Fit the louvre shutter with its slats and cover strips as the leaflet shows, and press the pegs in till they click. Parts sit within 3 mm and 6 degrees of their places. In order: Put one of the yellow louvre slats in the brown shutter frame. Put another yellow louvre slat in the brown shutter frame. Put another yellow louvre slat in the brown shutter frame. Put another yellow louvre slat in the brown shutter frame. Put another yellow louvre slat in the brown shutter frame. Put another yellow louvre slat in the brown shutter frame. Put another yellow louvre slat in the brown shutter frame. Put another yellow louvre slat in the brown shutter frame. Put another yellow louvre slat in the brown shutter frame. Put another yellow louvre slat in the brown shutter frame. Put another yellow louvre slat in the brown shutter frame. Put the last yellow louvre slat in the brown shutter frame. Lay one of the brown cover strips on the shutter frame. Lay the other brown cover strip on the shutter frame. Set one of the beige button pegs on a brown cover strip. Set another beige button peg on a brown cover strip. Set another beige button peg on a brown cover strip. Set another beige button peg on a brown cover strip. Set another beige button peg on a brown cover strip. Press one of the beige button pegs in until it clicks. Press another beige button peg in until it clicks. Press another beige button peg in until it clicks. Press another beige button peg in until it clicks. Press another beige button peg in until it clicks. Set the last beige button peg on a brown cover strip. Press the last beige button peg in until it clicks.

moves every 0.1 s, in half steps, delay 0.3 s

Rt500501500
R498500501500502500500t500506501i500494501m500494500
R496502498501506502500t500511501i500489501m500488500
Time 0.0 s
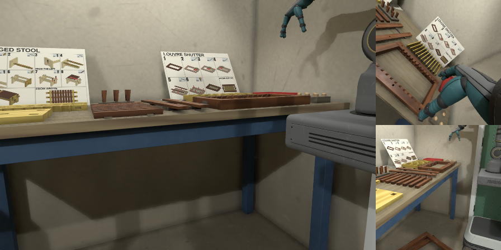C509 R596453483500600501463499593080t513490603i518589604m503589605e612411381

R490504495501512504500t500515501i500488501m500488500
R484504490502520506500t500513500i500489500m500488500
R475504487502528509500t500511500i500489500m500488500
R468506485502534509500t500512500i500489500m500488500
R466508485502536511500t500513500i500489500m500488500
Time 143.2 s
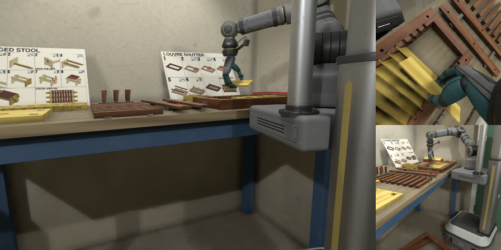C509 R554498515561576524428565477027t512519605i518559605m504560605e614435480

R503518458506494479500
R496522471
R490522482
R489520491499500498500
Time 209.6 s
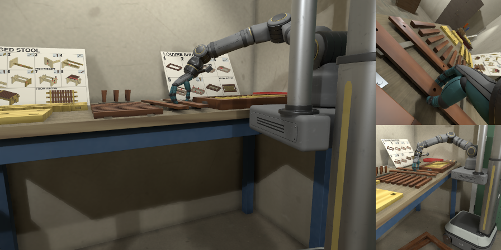C509 R493515502499600500408499461031t513516605i517560606m504560606e587449489

R501488502
R501488502
R502482499
R502476499
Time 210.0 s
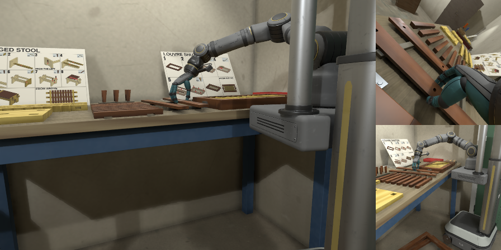C509 R493514502499600500408499462031t513516605i517560606m504560606e588449489

R503472500
R503470500
R503472500
R503472500
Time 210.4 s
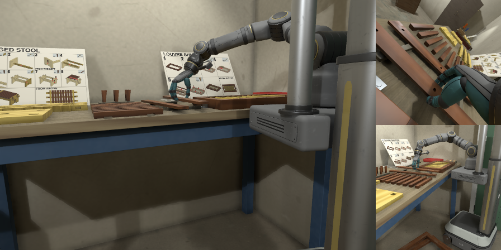C509 R493511502499600500408499461031t513516605i517560606m504560606e588448488

R501476502
R501482502
R500490500
hold
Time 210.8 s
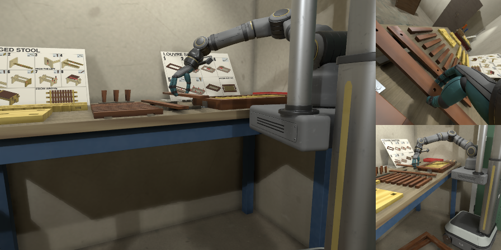C509 R493506502499600500408499462031t513516605i517560606m504560606e588445487

hold
hold
R504494502500502500500
R508490503500504500500
R517482507500510500500
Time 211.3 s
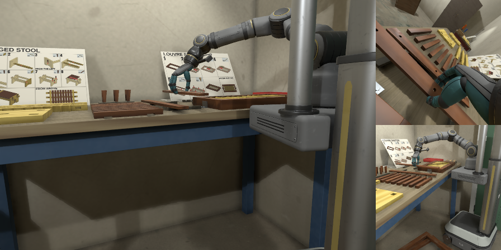C509 R493505502499600500408499461031t513516605i517560606m504560606e588445487

R525474510498514501500
R533470514497518500500
R538470517499522498500
R545476519499528498500
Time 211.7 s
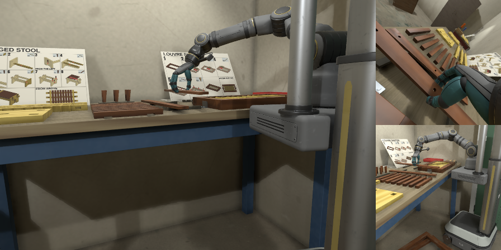C509 R495503503499600500406499466031t513516605i517560606m504560606e590443486

R548482519500532500500
R550488521500536500500
R550494521500536500500e540468473
R547498520499536498500
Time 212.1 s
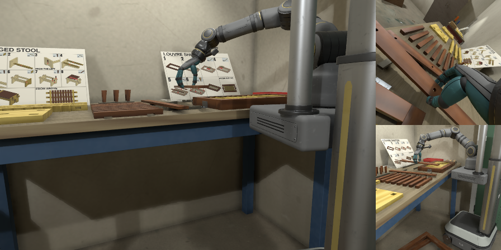C509 R501499506500600499402499478031t513516605i517560606m504560606e595438484

R547500520500536500500
R545500522500536500500
R547500523500536500500
R548502522500534500500
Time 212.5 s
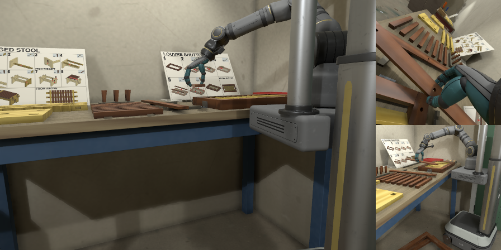C509 R509498509499600499400499499031t513516605i517560606m504560606e602432479

R548502522500534500500
R547502520500536500500
R547500520499536498500
R547502520499536498500
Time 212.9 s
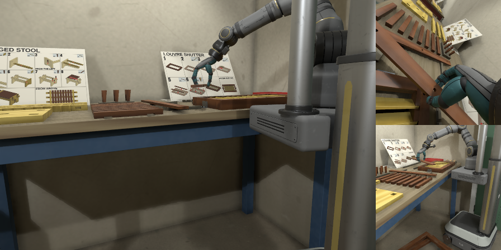C509 R517498513499600499402499520031t513516605i517560606m504560606e606427473

R547502520500536500500
R547500520500536500500
R548498522502536499500
R548496522502536499500
